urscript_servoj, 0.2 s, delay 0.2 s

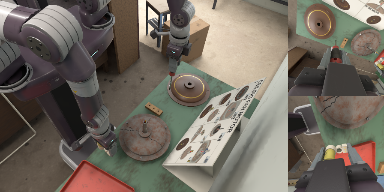R joints -15 38 37 104 2 1 -78, 350 -113 99, -1 0 -100, 100 1 -1, 68. L joints 13 21 20 114 0 25 -1, 387 261 252, 0 0 -100, 21 -98 0, 33. Torso joints 857. Base. Camera 676 -288 865, -38 47 -80, 78 63 0
servoj([-0.2539, 0.6649, 0.6397, 1.8205, 0.0350, 0.0225, -1.3586]) # right
rq_move(71) # right
servoj([0.2187, 0.3633, 0.3447, 1.9955, 0.0053, 0.4360, -0.0102]) # left
rq_move(165) # left
set_torso([0.857])
set_base([0.000, 0.000, 0.0000])

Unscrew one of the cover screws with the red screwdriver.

servoj([-0.2561, 0.9056, 0.5959, 1.7255, -0.0212, -0.0839, -1.2999]) # right
rq_move(97) # right
servoj([0.2190, 0.3514, 0.3642, 1.9844, 0.0053, 0.4399, -0.0102]) # left
rq_move(192) # left
